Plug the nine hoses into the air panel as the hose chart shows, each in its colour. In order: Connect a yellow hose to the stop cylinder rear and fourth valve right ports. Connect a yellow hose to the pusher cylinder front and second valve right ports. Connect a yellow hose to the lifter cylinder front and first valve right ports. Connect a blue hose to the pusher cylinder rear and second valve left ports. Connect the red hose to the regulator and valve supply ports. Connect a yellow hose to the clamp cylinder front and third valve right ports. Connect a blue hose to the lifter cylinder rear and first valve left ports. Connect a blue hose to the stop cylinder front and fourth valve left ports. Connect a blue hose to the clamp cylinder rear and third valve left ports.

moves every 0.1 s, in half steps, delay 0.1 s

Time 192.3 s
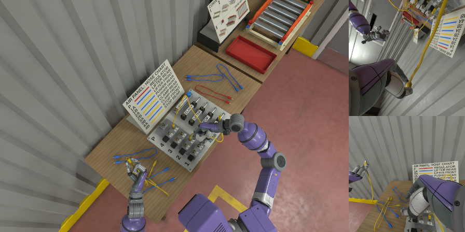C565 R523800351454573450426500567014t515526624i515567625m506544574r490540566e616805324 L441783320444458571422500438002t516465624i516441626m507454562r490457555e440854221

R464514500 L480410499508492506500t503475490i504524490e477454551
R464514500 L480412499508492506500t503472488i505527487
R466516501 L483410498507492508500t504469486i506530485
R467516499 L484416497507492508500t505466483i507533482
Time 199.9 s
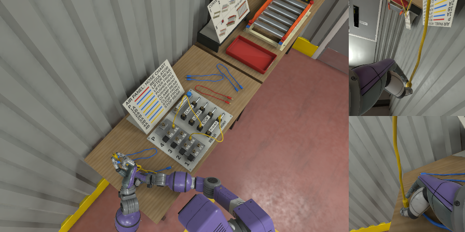C565 R422880310429552453442494581017t514524624i515570625m506544574r490540566e544852300 L432760318440441554433500426003t515465625i516441626m507454562r490457556e436846232

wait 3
R500500500501502507500t501505500i500495500
R500502500501502512500e505508494
R501502498502502510500i500495500
Rt500503500i500494500
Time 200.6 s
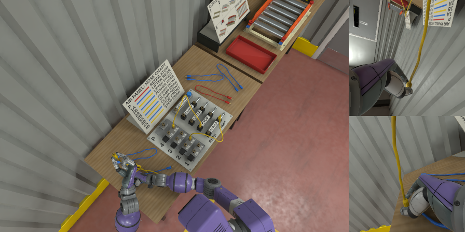C565 R422880310426549454443491582013t515527624i515567626m506544574r490540566e545853299 L432760318440441554433500426003t515465625i516441626m507454562r490457556e436846232

Rt500503500
Rt500503500i501494500
Rt500503500i501494500
Rt500503500i501494500
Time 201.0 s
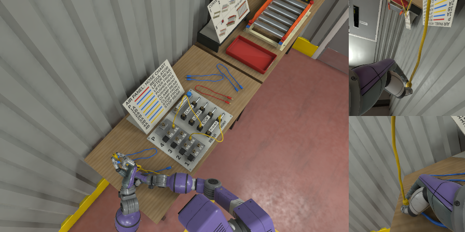C565 R422880310425548455444489582006t515531624i515561626m506544574r490540566e545854298 L432760318440441554433500426003t515465625i516441626m507454562r490457556e436846232

Rt499500500i500498499
Rt501510497i502490496m500500499r500500498
Rt502520492i503481491m500500497r500500497
Rt503527489i504476488
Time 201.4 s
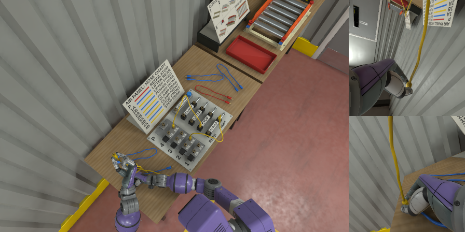C565 R422880310425548455444489582004t515531624i516558625m506544574r490540566e545854298 L432760318440441554433500426003t515465625i516441626m507454562r490457556e436846232

Rm500500497r500500497
Ri505476489m500500497r500500497
Rm500500497
Rm500500497r500500497
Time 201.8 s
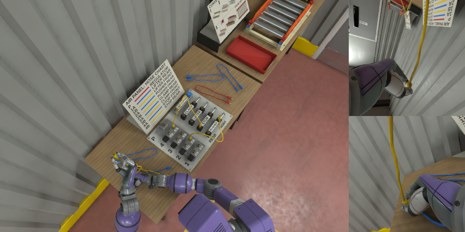C565 R422880310425548455444489582002t515533624i518557625m506544570r490540562e545854298 L432760318440441554433500426003t515465625i516441626m507454562r490457556e436846232

hold
Rt504525490m500500497r500501497
hold
R500498500498500499500
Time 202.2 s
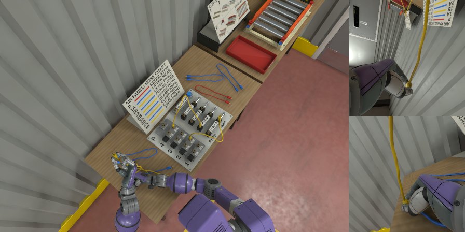C565 R422880310425548455444489582002t515533624i516557625m506544566r490541558e545854298 L432760318440441554433500426003t515465625i516441626m507454562r490457556e436846232

R500494500495500497500m500500497r500501498e499488515 L500502500497500496500
R499486502494500495500e500480522 L500506500495500493500
R499476502494500495500e501476525 L501508498491500491500
R502468501492500494500e504472529 L501510498488500488500
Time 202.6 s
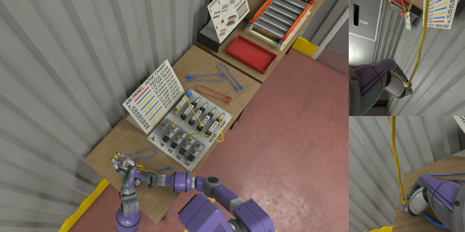C565 R422878310426549453444493582002t515533624i516557625m507544563r490542556e545852301 L432761318438445556433500426003t515465625i516441626m507454562r490457556e436846233

R505458503492498494500 L504512497484498483500
R511454505494496495500 L505516498482498478500
R515452510497496496500 L510516498479498474500t501481493i503518493m500501501
R522454513499494497500 L513514497476498472500t501482494i503517494
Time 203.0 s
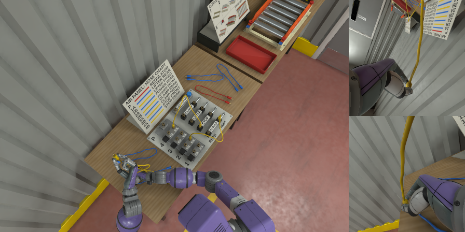C565 R424870311429549450443500582002t515533624i516557625m507544563r490542556e546846307 L432765318431460561433501425003t515465625i516441626m507454562r490457556e436845235

R529456519502492496500 L516510495474498472500t501481493i503518493
R534460521504490497500 L519510494475496470500t502478491i504522490
R534464521504488497500e532454545 L521508495477496471500t503475489i504525488
R538464523502488496500e532448545 L522508495475496470500t503472487i505528486
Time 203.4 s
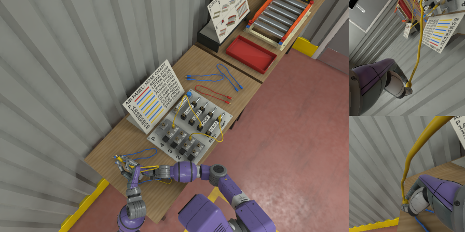C565 R430861314433551447438500578002t515533624i516557625m507544563r490542556e552840314 L436768317424487564435501424002t515465625i516441626m507455563r490457556e435838242

R538464523502488496500e534458535 L521508495475496470500t504468485i506531484
R538464523502488496500e532470525 L521508495475496470500t504466483i506533482
R538464523502488496500e531472522 L518510495475496470500i506534482
R538462523504488497500e530470521 L520508496477496471500
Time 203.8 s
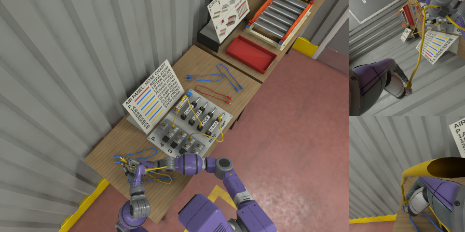C565 R438853319438554442432500573002t515533624i516557625m507544563r490542556e558832322 L440771316423515562437501422001t514464624i517441626m507455563r490457556e436829252

R538466523504488497500e529474519 L520508496477496471500e494448517
R538464523504488497500e526478515 L520508496477496469500t504473489i505528487e480440499
R538464523502488496500e525480512 L516508495476494468500t504480492i504522490m499499499r500500499e477440493
R537464520502488496500e523482512 L517510497477496469500t504476490i505525488e483448494
